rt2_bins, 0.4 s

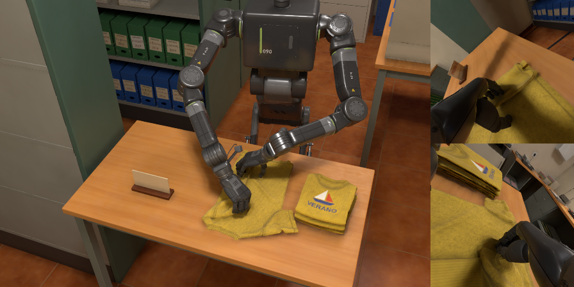R 601 -57 25, 0 0 -100, 53 85 0, 0, tips 16 47 124, 23 53 126, 4 50 127, -12 47 122, -27 49 109. L 414 -41 17, -1 -1 -100, 18 98 -1, 55, tips 16 -20 124, 21 -87 126, 5 -92 125, -13 -89 122, -27 -89 109. Base. Camera 1717 157 1260, -75 -20 -64, -22 98 -5

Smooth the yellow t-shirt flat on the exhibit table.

0 128 128 128 128 128 128 255 128 128 128 128 128 128 128 128 128 128 128 128 128 128 128 128 124 129 128 128 128 121 127 130 128 128 129 127 127 132 128 128 133 128 128 132 128 128 128 128
